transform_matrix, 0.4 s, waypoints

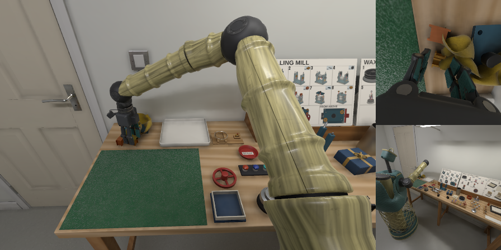R 823 -82 40, 0 0 -100, 73 -68 0, 46. Base. Head -26 35. Camera 129 -39 568, 73 -35 -58, -44 -90 0
matrix: 0.680 0.733 -0.003 0.823 0.733 -0.680 0.002 -0.082 -0.001 -0.003 -1.000 0.040; gripper: 0.046
base: 0.000 0.000 0.000
head: -0.451 0.618

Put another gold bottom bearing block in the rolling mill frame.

matrix: 0.680 0.733 -0.003 0.823 0.733 -0.680 0.002 -0.083 0.000 -0.003 -1.000 0.027
base: 0.000 0.000 -0.001
head: -0.449 0.618
